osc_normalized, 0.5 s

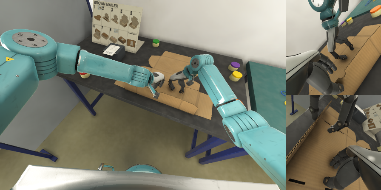R 566 -163 843, -15 -19 -97, 62 74 -24, 36, tips 15 21 124, 21 71 125, 4 73 125. L 525 -43 894, 11 -8 -99, -81 57 -13, 40, tips 14 -17 125, 21 -72 125, 4 -73 125. Base. Head 4 54. Camera 133 5 1368, 59 4 -81, 7 -100 0

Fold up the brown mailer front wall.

[0.000, 0.000, 0.000, 0.000, 0.000, 0.000, 0.09, 0.000, 0.000, 0.000, -0.005, 0.013, -0.003, 0.004, -0.007, 0.002, 0.211, -0.081, -0.127, 0.095, 0.140, -0.004, 0.43, 0.002, -0.021, -0.002, 0.000, 0.000, 0.000, 0.000, 0.000, 0.000, 0.000, 0.000, 0.000, 0.000, 0.000]
